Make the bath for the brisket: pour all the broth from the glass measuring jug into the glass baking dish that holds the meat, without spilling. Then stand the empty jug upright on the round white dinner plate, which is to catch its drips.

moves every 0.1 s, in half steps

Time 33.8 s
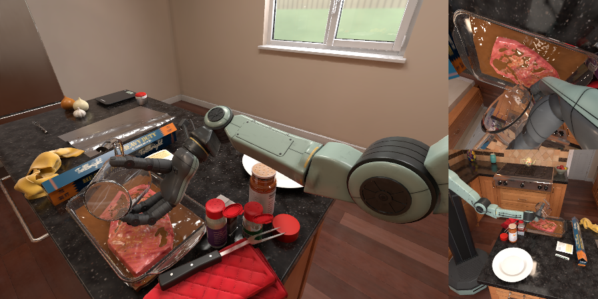C532 R441583343415486450497597477096t520487647i527603650m505601650r484595646e556554317

hold
hold
hold
hold
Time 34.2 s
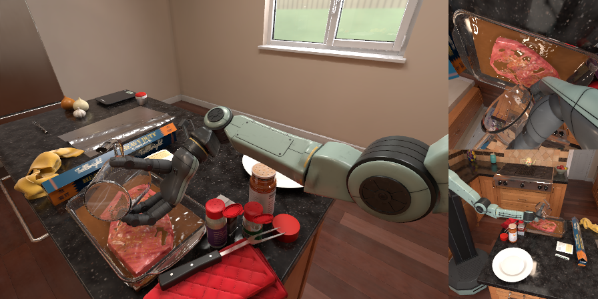C532 R441583343415486450497597477096t520487647i527603650m505601650r484595646e556554317

R496492504502500502500
R492490510506500502500
R493488518512500502500
R495488522518502501500
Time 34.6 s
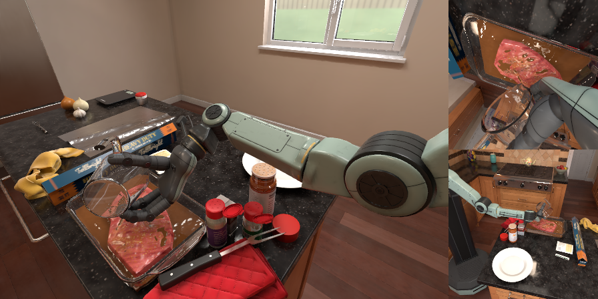C532 R439582345415487449496598481096t520487647i527603650m505601650r484595646e555552318

R499486526526504501500
R505486528532504503500
R513486532536504503500
R519488533536504503500
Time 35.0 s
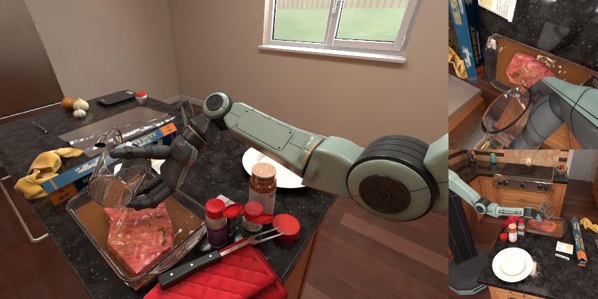C532 R440580352414498450495600505096t519487647i527603650m505601650r484595646e556555317

R523490535536506503500
R529492537536506503500
R535492537534504503500
R539494539534504503500
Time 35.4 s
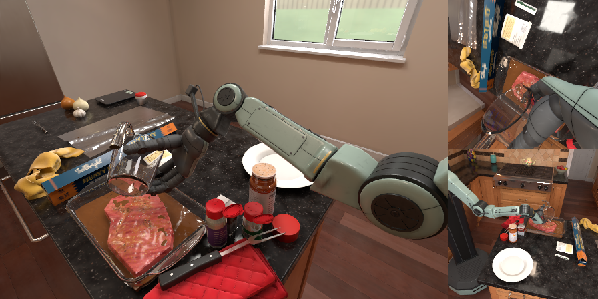C532 R446579361412510454494594532096t519487647i527603650m505601650r484595646e561561314

R545494541536504503500
R551496540536504501500
R555496540534504501500
R557496540534504501500
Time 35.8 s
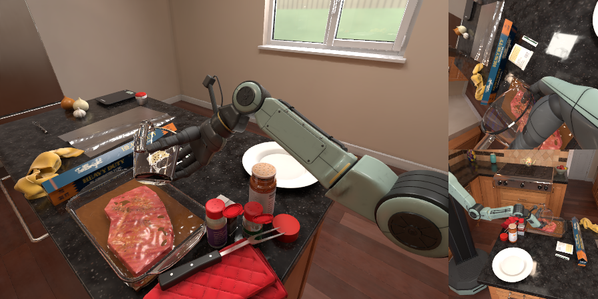C532 R457580370411522461495582557096t518487647i527603650m505601650r484595646e568567311

R559498542534506501500
R563500542534504501500
R567502542534504501500
R569502542534504501500
